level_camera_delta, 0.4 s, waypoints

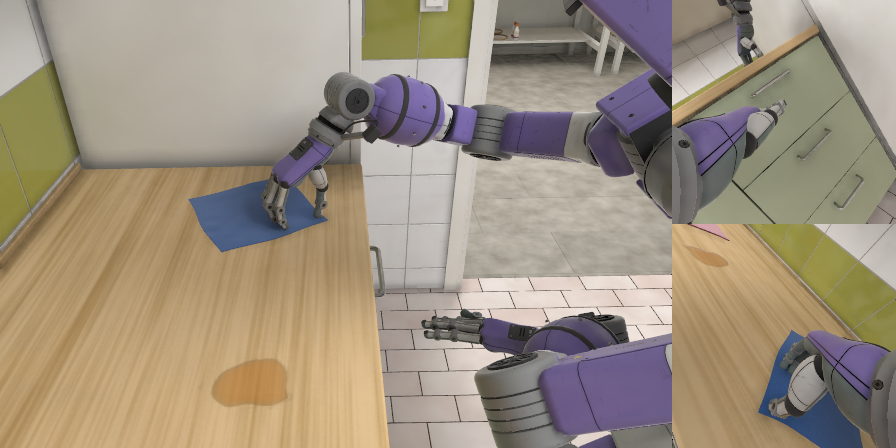R -71 523 843, -1 100 0, -89 -1 -47, 50, tips 15 15 124, 21 79 126, 4 80 125, -12 80 122. L 224 735 701, -43 88 18, 82 47 -33, 28, tips 55 -104 75, 26 -140 101, 5 -154 102, -18 -145 97. Camera 1418, -1 54 84, 100 2 0

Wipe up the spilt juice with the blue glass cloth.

R500504500500500500501t500500500i501500499m500501500r500500500 L498500500500500500499t500500500i500497497r500500500
